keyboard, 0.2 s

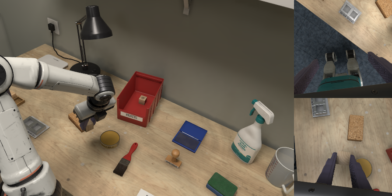R -157 691 634, -28 92 29, 76 2 65, 31. L -438 518 549, 0 100 0, 97 0 23, 128. Camera 1713, 6 65 76, 100 -9 0

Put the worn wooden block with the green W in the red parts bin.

R> d33 r11 w34 e11 x31
